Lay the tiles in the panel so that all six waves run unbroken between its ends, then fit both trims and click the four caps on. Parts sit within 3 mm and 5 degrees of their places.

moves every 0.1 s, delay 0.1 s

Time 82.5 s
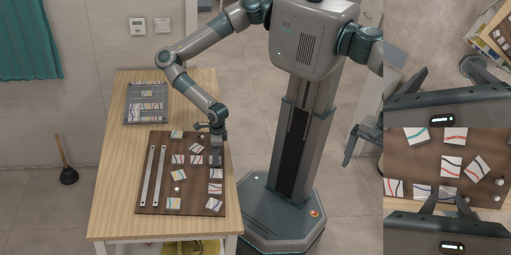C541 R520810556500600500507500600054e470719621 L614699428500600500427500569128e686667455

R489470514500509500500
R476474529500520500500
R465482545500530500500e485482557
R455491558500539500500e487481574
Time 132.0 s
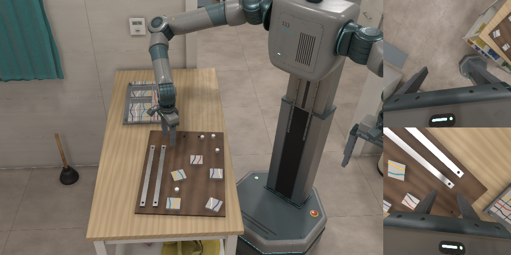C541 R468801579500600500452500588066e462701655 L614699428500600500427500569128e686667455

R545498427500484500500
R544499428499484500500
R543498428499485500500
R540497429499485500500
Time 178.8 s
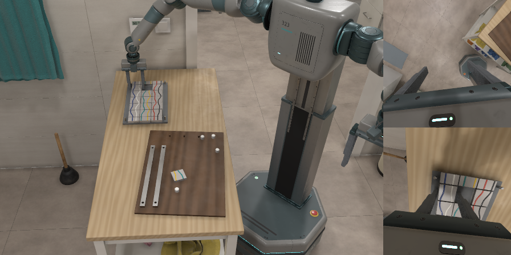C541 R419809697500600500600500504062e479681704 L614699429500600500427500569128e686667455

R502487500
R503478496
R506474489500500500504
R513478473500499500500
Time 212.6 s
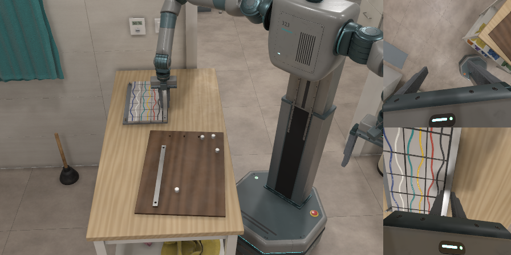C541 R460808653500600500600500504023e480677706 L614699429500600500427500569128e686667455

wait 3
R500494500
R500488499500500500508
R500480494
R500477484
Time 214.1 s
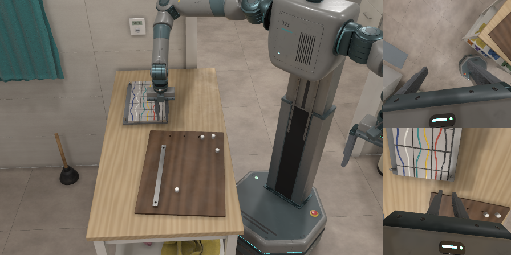C541 R459800613500600500600500501031e469690686 L613699428500600500427500569128e686667455

R503498412500502501500e484529423
R502500412e489527421
R501502411499502500500e494525419
R501503411e499522416
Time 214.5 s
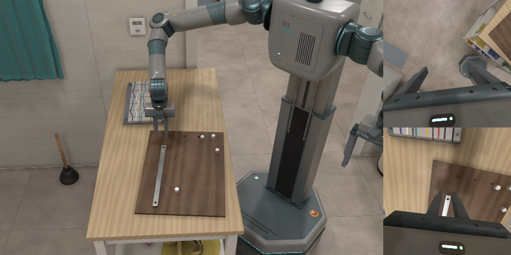C541 R460799582500600500600500499031e463700661 L614699428500600500427500569128e686667455

R500502410499502501500e504519414
R500501410500502501500e509514411
R500498411
R501497414500502501500
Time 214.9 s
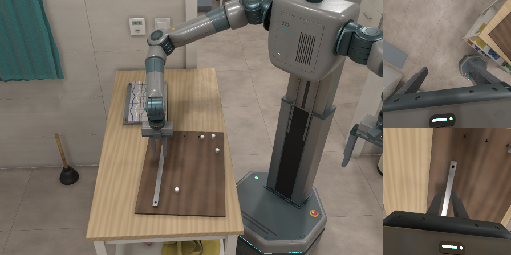C541 R459801555501600500600499497031e463707632 L614699428500600500427500569128e686667455

R501497427
R501499444499501501500
R500502465
R499505482
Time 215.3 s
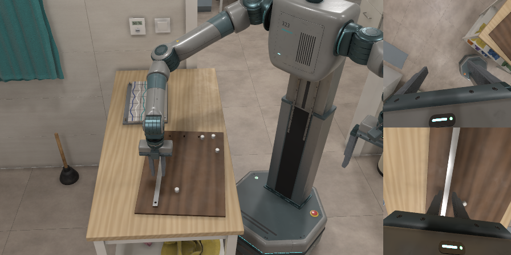C541 R459800525501600501600499495031e469708606 L614699428500600500427500569128e687667455

R499506494
R499505500
hold
R500501502
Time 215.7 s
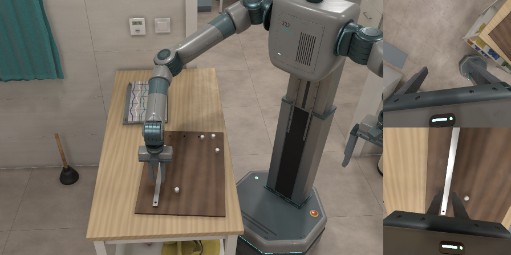C541 R459802520500600500600500494031e471709600 L614699428500600500427500569128e687667455

hold
hold
hold
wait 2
R499499502
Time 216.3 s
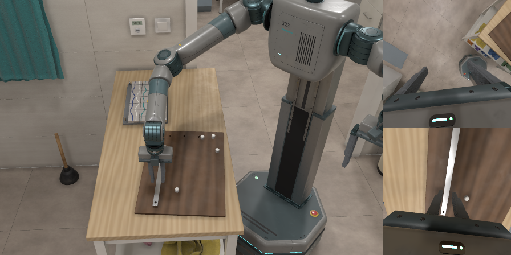C541 R459803520500600500600500495031e471710601 L614699428500600500427500569128e687667455

hold
hold
R500499502
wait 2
R500504502
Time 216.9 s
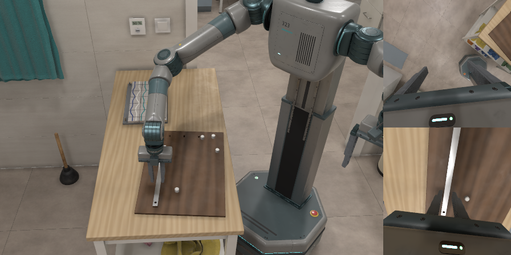C541 R458803520500600500600500495031e471710601 L614699428500600500427500569128e687667455

R500510503
R500515503
R499517502
R499515502
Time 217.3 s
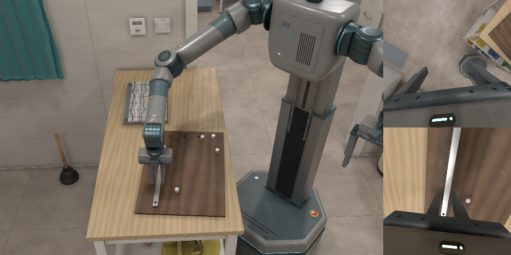C541 R458806520500600500600500495031e472711601 L614699428500600500427500569128e687667455

R500512502
R500507502
hold
hold
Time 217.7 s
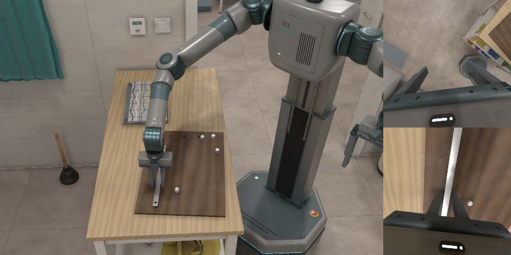C541 R458810521500600500600500495031e474713600 L614699428500600500427500569128e687667455

hold
R500499501500500500478
hold
hold
hold
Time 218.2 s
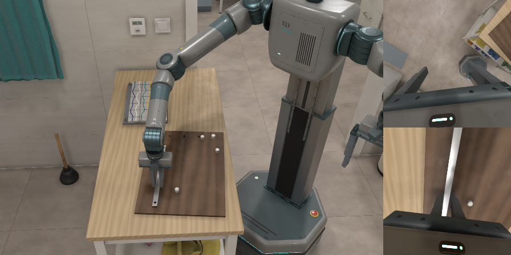C541 R458810521500600500600500495019e474713599 L614699428500600500427500569128e687667455

R500499502
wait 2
R500493502
R500485503
R498474508
R495468516
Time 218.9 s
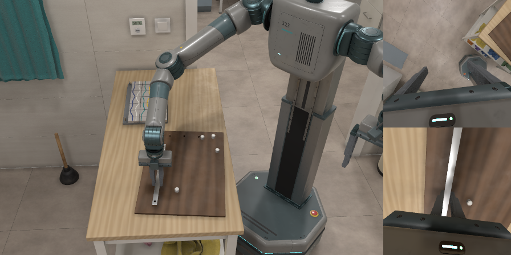C541 R458808521500600500600500495019e473713600 L614699428500600500427500569128e687667455

R488470533
R481477549500499500500
R477487564
R475494573500498499500
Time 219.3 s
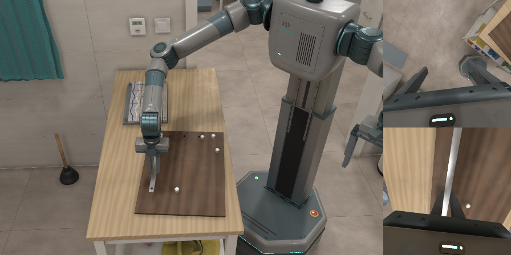C541 R455799529499600500600501495019e467707611 L614699428500600500427500569128e687667455

R474499577
R473500577500498499500
R473501577
R473500577501498500500
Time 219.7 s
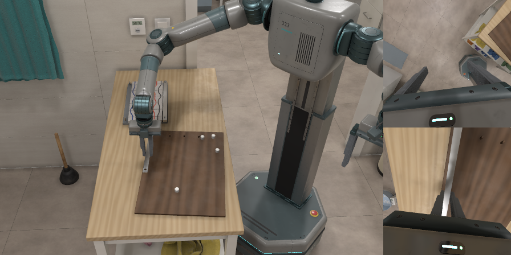C541 R446798554500600499600500497019e462704635 L614699428500600500427500569128e687667455

R472499577
R470500578501498500500
R469500578
R471500579
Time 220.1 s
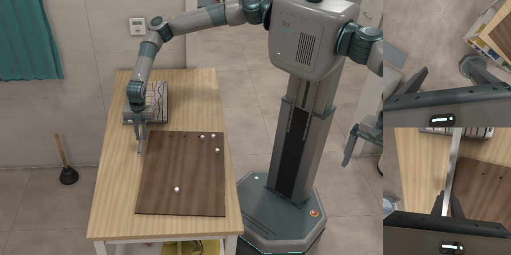C541 R435799584500600500600500499019e462700656 L614699428500600500427500569128e687667455

R472501578500499500500
R472501577501498500500
R471500579501498500500
R471499580501498500500
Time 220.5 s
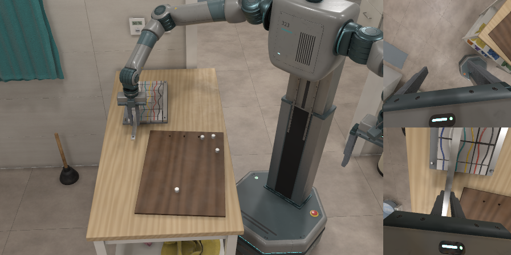C541 R426799610500600500600500501019e465694674 L614699429500600500427500569128e686667455

R471499579e510483532
R472501576500498500500
R474501568
R479501559
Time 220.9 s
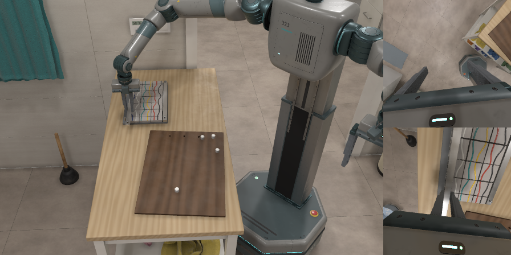C541 R417800634500600500600500503019e469689686 L614699429500600500427500569128e686667455

R485503543
R490506529501500501500
R495506516
R498504507
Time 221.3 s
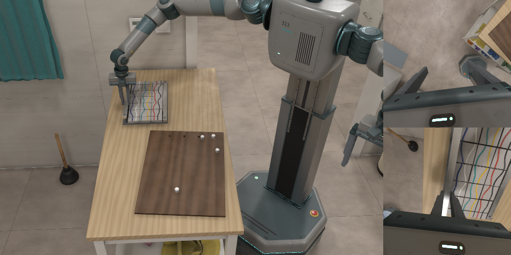C541 R411802651500600500600500504019e471687691 L614699429500600500427500569128e686667455

hold
hold
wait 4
R501499500500499500500
hold
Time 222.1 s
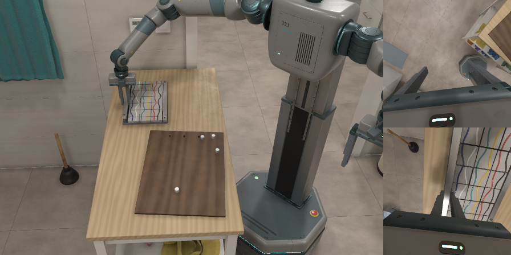C541 R410803652500600500600500504019e471688690 L614699429500600500427500569128e686667455

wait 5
R502498500
hold
hold
hold
R501499500
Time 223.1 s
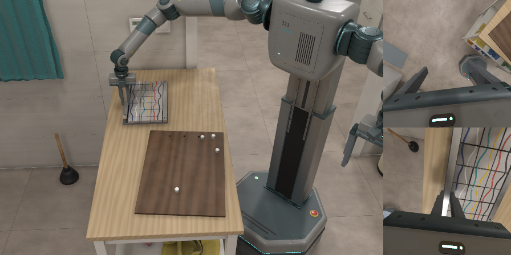C541 R410803652500600500600500505019e471688690 L614699429500600500427500569128e686667455

R501500500500501500500
R501501500
R502502500
R501504500
R501505500
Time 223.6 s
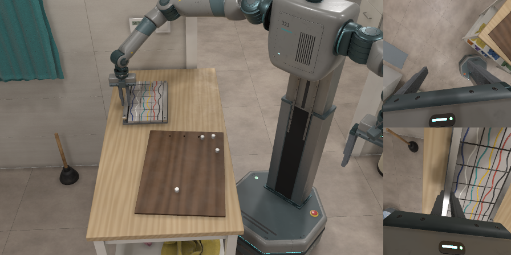C541 R410803652500600500600500504019e471688690 L614699429500600500427500569128e686667455

R501507501
R501508501
R501507501
R501504500
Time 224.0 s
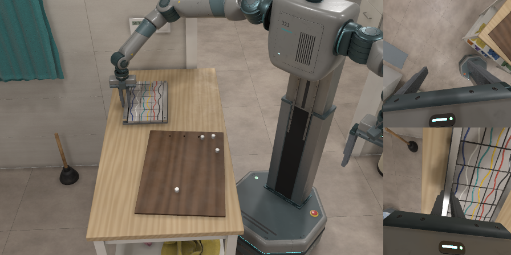C541 R410806652500600500600500504019e471690689 L614699429500600500427500569128e686667455

R501501500
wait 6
R501499501
hold
R502499500
R502499500500500500514
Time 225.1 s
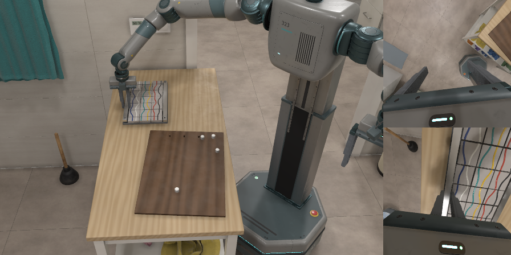C541 R410807652500600500600500504019e470691689 L614699429500600500427500569128e686667455

R502499500500500500504
hold
hold
hold
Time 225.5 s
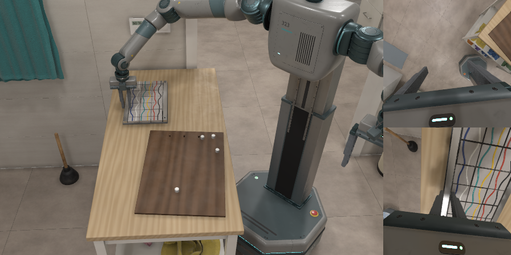C541 R411807652500600500600500504023e470691689 L614699429500600500427500569128e686667455

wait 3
R501493499
R502487497500500500506
R505481491
R511479481
R520483464
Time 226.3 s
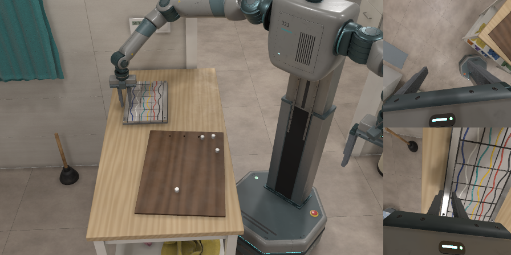C541 R411804651500600500600500504029e471689690 L614699429500600500427500569128e686667455

R528489447500501500500
R535496433
R537499426500501500500e489511472
R539498422500501500500e487514465
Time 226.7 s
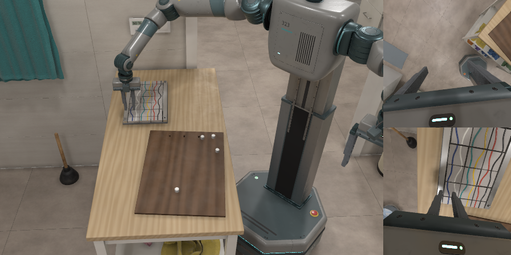C541 R419800636500600500600500503029e470689688 L614699429500600500427500569128e686667455

R540497422e487515461
R542497422500501500500e488517458
R543499422499501500500e489519454
R544500422499502500500
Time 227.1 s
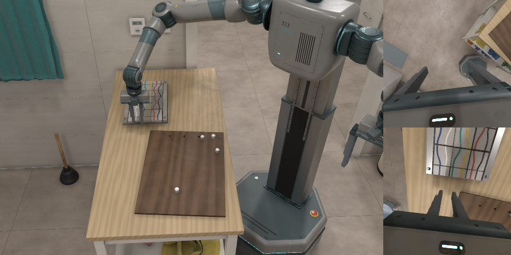C541 R431800608500600500600500502029e465693676 L614699428500600500427500569128e686667455

R543499422
R543497423
R542497424500501500500
R540498422
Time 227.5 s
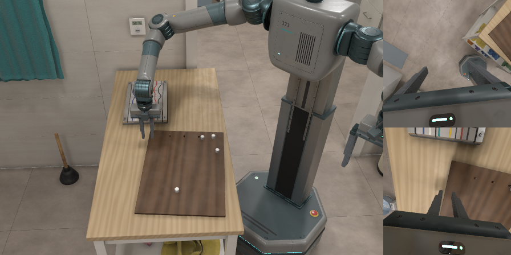C541 R446800582500600500600500500029e462700659 L614699428500600500427500569128e686667455

R538498420500501500500e503517426
R538499419500501500500e507515423
R539499420500502500500e512513422
R540500422
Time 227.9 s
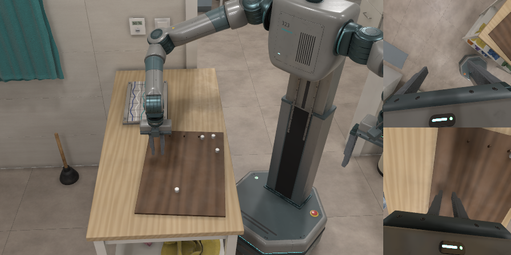C541 R458800554500600500600500499029e462706635 L614699428500600500427500569128e686667455

R539500427
R535498433499501500500
R531497441
R524498455
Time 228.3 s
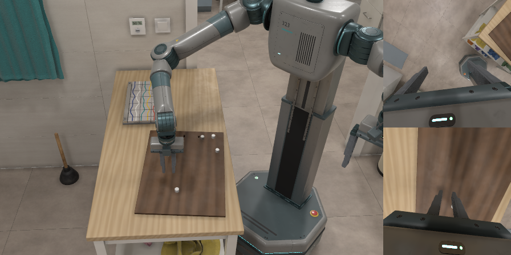C541 R471800528500600501600500497029e468710610 L614699428500600500427500569128e687667455

R517501470
R509503485
R504504494
R501504499
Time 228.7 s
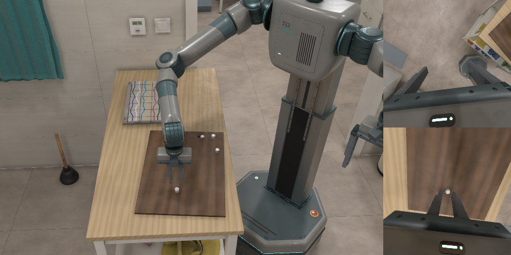C541 R477800515500600501600500497029e474711598 L614699428500600500427500569128e687667455

R500503500
hold
hold
hold
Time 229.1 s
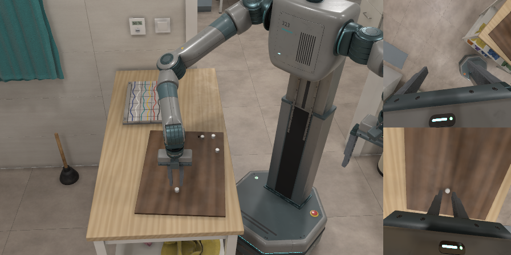C541 R478801514500600500600500497029e474712597 L614699428500600500427500569128e687667455

hold
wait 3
R500500503
hold
hold
